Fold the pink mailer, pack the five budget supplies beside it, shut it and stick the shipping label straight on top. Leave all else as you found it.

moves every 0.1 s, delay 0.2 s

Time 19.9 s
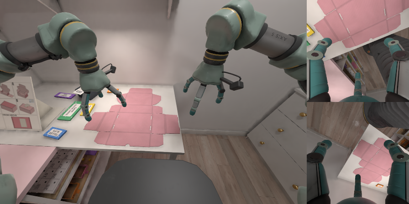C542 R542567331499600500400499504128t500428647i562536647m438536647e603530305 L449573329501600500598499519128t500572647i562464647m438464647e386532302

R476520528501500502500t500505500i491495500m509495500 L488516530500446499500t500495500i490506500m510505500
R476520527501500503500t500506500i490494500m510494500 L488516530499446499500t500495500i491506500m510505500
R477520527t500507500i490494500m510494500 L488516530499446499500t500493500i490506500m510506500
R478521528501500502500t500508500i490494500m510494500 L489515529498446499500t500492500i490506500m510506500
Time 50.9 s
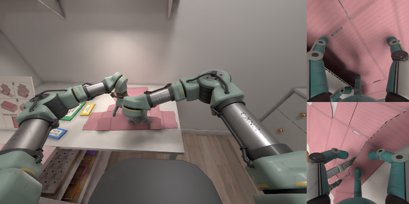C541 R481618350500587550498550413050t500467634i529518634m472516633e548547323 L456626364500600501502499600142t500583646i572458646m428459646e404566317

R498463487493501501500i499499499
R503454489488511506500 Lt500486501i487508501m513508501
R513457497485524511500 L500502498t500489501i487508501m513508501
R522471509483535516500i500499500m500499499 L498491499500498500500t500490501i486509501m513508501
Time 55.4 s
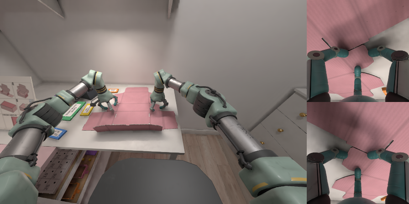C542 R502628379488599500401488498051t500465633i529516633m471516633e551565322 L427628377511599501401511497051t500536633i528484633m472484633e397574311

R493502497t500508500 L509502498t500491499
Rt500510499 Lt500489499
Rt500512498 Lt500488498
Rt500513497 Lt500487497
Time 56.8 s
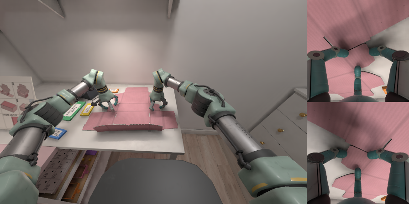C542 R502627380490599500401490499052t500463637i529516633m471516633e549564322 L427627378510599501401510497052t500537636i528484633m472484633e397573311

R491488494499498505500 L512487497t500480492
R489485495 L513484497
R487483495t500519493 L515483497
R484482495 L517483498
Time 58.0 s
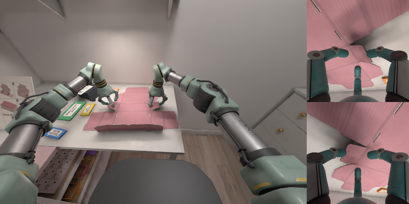C542 R500618380487599501401487498054t500461639i529516633m471516633e550560323 L430618378513599502401513496047t500531632i528484633m472484633e397569312

Lt500490501
Rt500518495 Lt500492502
Rt500518495
Rt500518495 Lt500494503
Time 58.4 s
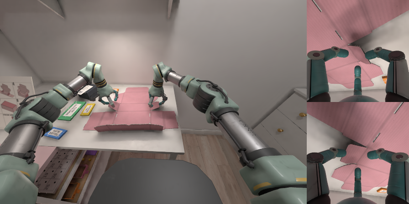C541 R500618380487599501401487498054t500461638i529516633m471516633e550560323 L430617378514599502401514496045t500527629i528484633m472484633e397569312

Rt500518495 Lt500495503
Lt500495503
L511508498t500495503
Lt500493503
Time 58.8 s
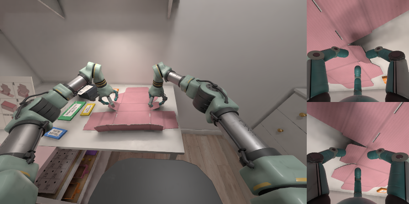C541 R500618380487599501401487498055t500460639i529516633m471516633e550560323 L430617378514599502401514496047t500530632i528484633m472484633e397568312

hold
R490502495 L511504498
R487497495 L515499498t500484495
R482492495 L520493498t500482493
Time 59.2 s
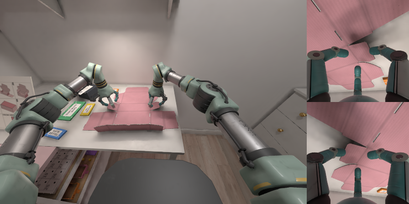C542 R500619380487599500401487498055t500459640i529516633m471516633e550560323 L430619378513599501401513496053t500539639i528484633m472484633e397569312

R477488495500499506500 L525488498500501494500t500480492
R473489496500499509500 L529488498500501491500t500478491
R470494496499499512500 L532492499499501488500t500477491
R468501496498499515500 L535500499499501486500t500480493
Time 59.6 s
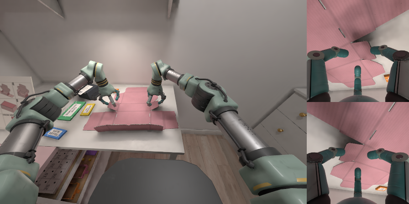C541 R497614380485599501401485498055t500459639i529516633m471516633e548557323 L434614378515599502401515496052t500538637i528484633m472484633e398567313

R473511496498499515500 L529509500499500486500
R489506499500500513500t500496499 L522506500500500488500t500504503
R499500496501500510500t500491500 L524501496500500490500t500511503
R506499495501500508500t500491500 L527499495501500492500t500513503
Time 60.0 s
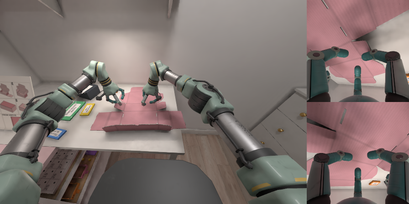C542 R488615378473596499404473498043t500478634i529516633m471516633e546560321 L444615377528596501404528497039t500518630i528484633m472484633e401570312

R509498496500500507500 L529499496501500493500
R509500497500500507500 L528500498501500494500
R505502497500500507500 L526502499500500494500
R500504498500500506500 L524503499500500494500
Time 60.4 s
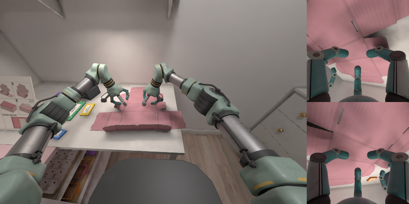C542 R488615378464593499407464497049t500468634i529516633m471516633e552564322 L452615377537593501407537497048t500531633i528484633m472484633e402574313

R494506498500500507500 L519506498500500493500
R489508497499500508500 L515509498500500492500
R487510497500500508500 L512510498500500492500
R488510498500500507500 L512511499500500493500
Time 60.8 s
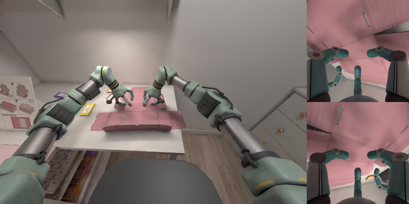C542 R488617377457590499410457497049t500468634i529516633m471516633e556567321 L460617377543590501410543497048t500532633i528484633m472484633e405578314

R492511499 L510510500
R494509499 L509509500501500498500
R497506499500500501500 L505505500
L503502499
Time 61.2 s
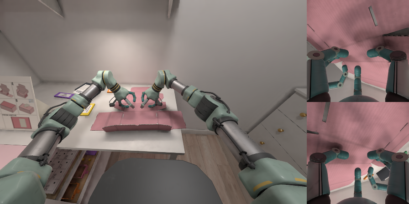C542 R484621377450587499413450498049t500468634i529516633m471516633e555572321 L464621377550587501413550497048t500532633i528484633m472484633e406583313

R500500498
hold
hold
R512484499500500498500e504494500 L501484497501505506500t500504505i507496510m492496510
R525471500500500496500 L500470494503512512500t500516513i514492513m486492513
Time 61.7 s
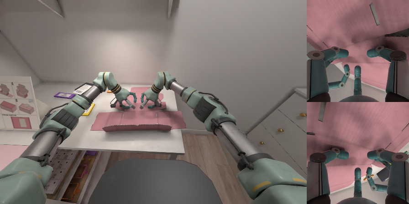C542 R483622377450587499413450498049t500468634i529516633m471516633e554573320 L465622377550587502413550498048t500532633i528484633m472484633e407584313

R543464501501500493500 L500465491508523516500t500520512i513492510m486493510
R556469500501499491500 L501473487510532518500i511494506m489494506
R561481499500499490500 L501484484512539518500
R560492499500500490500 L501490484512543517500i504498501e507475508
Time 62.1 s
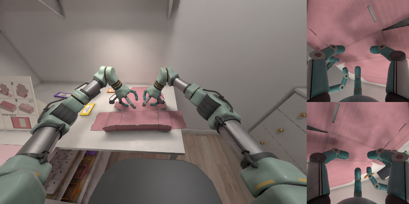C542 R489616378453588499412453498049t500468634i529516633m471516633e558569321 L464615376541591500409541509075t500545644i540477645m460477644e408576315

R553506500500500492500 L501494484511545515500t500501500m499499500
R545516500500500495500 L502497484510546514500
R529524499500500497500 L504501485508546512500
R515526498 L506505486506547511500
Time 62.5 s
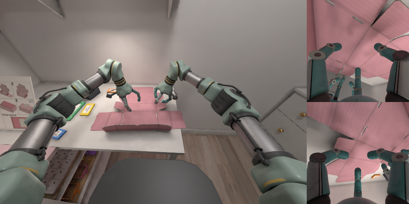C542 R509612378463593500407463497049t500468634i529516633m471516633e570564320 L463612371522598498419519555089t500553646i546474647m454474647e408567318

R505522498 L506509488504546509500
R502516499 L506513489504543508500
L505519491503537506500
L504523492502530505500
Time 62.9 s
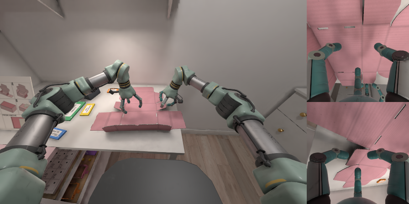C542 R516620378466594499406466497049t500468634i529516633m471516633e574568319 L464613367507600498458504590090t500553647i546474647m454473647e410562319

L503525495501519503500
R501499499 L501524497
L501521498
L501517498
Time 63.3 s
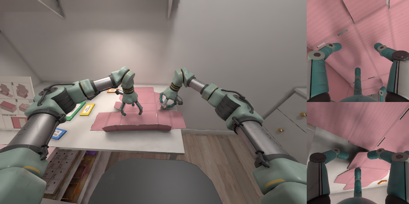C542 R517623379466594499406466497049t500468634i529516633m471516633e574569319 L466621365500600500494500600090t500553647i546474647m454473647e411562320

L501511498
L500510498500500500500
Lm499500501
Li498500501
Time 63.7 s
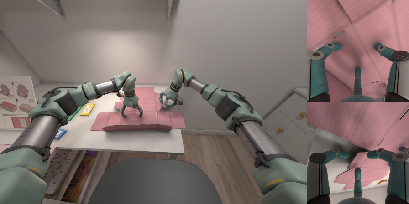C542 R517623379466594500406466497049t500468634i529516633m471516633e574569319 L466625365500600500496500600090t500553647i547474646m455473646e412565320

hold
Li498500502m498500502
hold
Li497500502
L500510498
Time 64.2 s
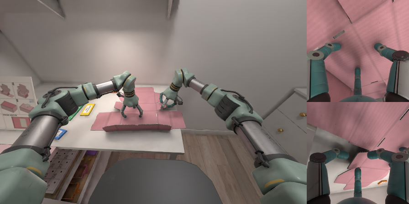C542 R517623379466594500406466497049t500468634i529516633m471516633e574569320 L466625365500600500497500600090t500553647i547473646m455473646e412565320

hold
R499499500 Lm497500501
hold
Li496501502
Lm496500501
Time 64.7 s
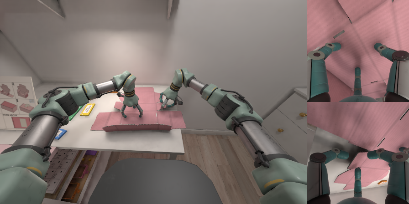C542 R517623379466594500406466497049t500468634i529516633m471516633e573569320 L466625365500600499497501600090t500553647i547473647m455473647e412565321

Li496501501
hold
hold
R497503501 Li495501501
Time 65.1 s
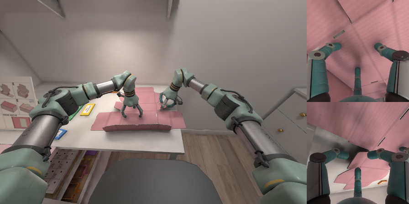C542 R517623380466594500406466497049t500468634i529516633m471516633e573569320 L466625365500600499497501600090t500553647i547473647m455474647e412565321

R493505501499499500500 Lm495500501
R488505501
R485502500
R484500499 Lt500500499
R484499499 Lm495500500
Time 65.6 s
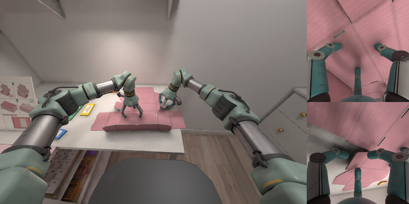C542 R515624380466594499406466497049t500468634i529516633m471516633e571570320 L466625365500600499497501600090t500553647i547473647m455474647e412565321

R486494500
R488488500 Li495501500m495499500
R488484499 Lt500500501m495499501
R487484498 Li494501501
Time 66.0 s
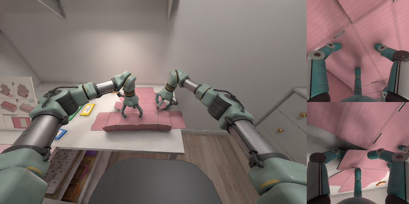C542 R509624380466594498406466496049t500468634i529516633m471516633e567569321 L466625365500600499497501600090t500553646i546474647m455474646e412565321

R485485498t500500499 Lm495499501
R483486498
R482488498
R482490499 Lm494499501
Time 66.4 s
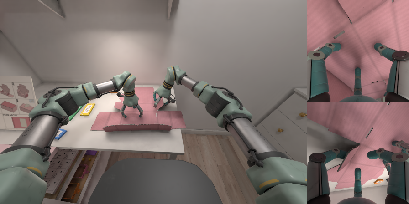C542 R505619380466594499406466496050t500467634i529516633m471516633e564566322 L466625365500600499497501600090t500553647i546473646m454474646e412565321

R481493499
R481497498500500502500t500502499
R480501498500500505500
R480505498500500507500
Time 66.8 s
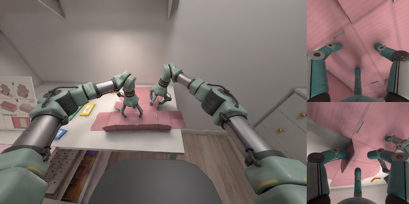C542 R499616380466594498406466496050t500466634i529516633m471516633e559564322 L466625365500600499497501600090t500553647i546473646m454474646e412565321

R480508498500500509500
R481510498500500511500
R484511498500501510500
R488511499500501508500t500501500 Lt500501500
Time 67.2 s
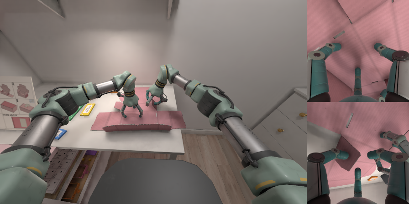C542 R492617379460592498409460496050t500467633i529516633m471516633e556566322 L466625365500600499497501600090t500553647i546473646m454474646e412565321

R491511500500500505500
R493511500t500501501 Li494502501
hold
Rt500500501
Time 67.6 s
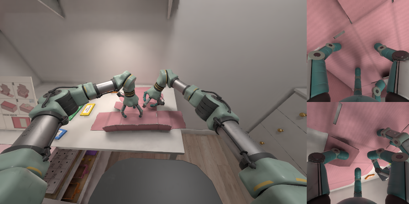C542 R487620379451587498413451497049t500468633i529516633m471516633e555572322 L466625365500600499497501600090t500553647i546473646m454474646e412565321

hold
Rt500499500
hold
hold
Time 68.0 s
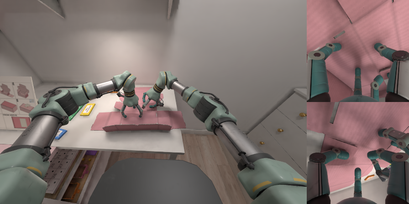C542 R486622379450587498413450497049t500468633i529516633m471516633e554573321 L466625365500600499497501600090t500553647i546473646m454474646e412565321

R504476500500500495500t500504499i495498499m505497499
R508454498501499490500
R515441488504492488500m504498499
R522449473507483489500t500501500i496497500m505497500
R529466457511472492500t500502500i499499500m502499500e548485498 Lm494499501
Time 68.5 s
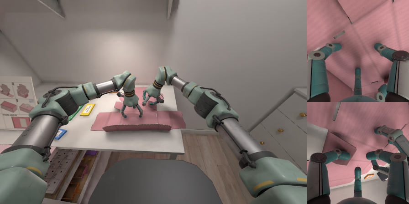C542 R487614379456590499410456496041t500472632i525515633m475514633e553568322 L466625365500600499497501600090t500553647i546473647m454474646e412565320

R533479446513464495500t500506498i495497497m505497497e559493493
R536488438515459496500t500502500i498499499m502499499e562501489
R537492434515456497500t500506497i491495495m509495495e562499485
R536494431516455498500t500500501i500500501m500500501e559500482
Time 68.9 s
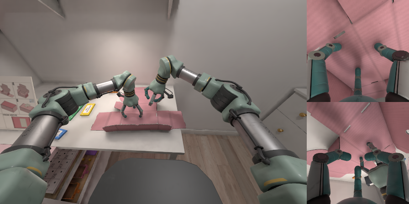C542 R497603365465594499413467463033t500475632i521512631m479512631e567560322 L466625365500600499497501600090t500553647i546473646m454474647e412565321

R534497431516455500500t500502499i497498499m504498499e557500479 Lm495499501
R532501430516455503500t500498502i503502503m496502503
R530506428515456506500 Li495502501
R530511429515457508500 Lm495498501
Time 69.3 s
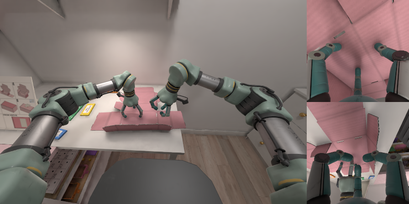C542 R508601343468595501443481420026t500477631i518510630m483510631e588559317 L466625365500600499497501600090t500553647i546473646m454474647e412565321

R529516433515459510500
R524526449513468515500
R518538468509478520500
R511545486504489522500
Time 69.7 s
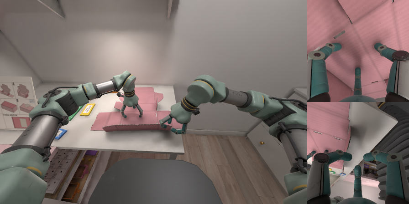C542 R518605321459591500489495401031t500476632i520512632m480512632e606564306 L466625365500600499497501600090t500553647i546473647m454474647e412565321

R506544497501495520500 Lt500500499
R502535501500499516500 Li494502501
R500524502500500511500 Lt500499500m494498501
R500513501500501506500
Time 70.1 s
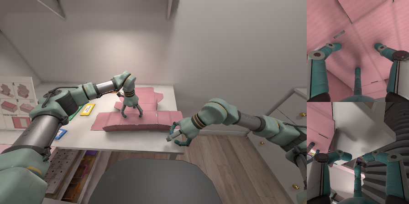C541 R521618315439579497504500400031t500476632i520512632m479512633e619579290 L466625366500600499497501600090t500553646i546474647m455474647e412565321

hold
hold
hold
Lm493498501
